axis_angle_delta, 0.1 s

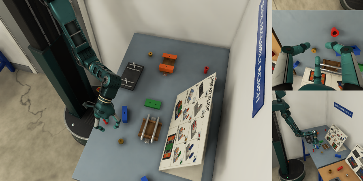R 463 -282 92, 14 -19 -97, 30 94 -14, 50, tips 0 -33 153, 29 17 152, -29 16 152. Base. Camera 867 -599 1128, -31 45 -84, 87 48 -6

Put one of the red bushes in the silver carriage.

position: -0.4 0.3 -0.1; rotation: 0.21 0.36 0.91 3.8; gripper: 5.0; thumb: 0.0 0.0 0.0; index: 0.0 0.0 0.0; middle: 0.0 0.0 0.0
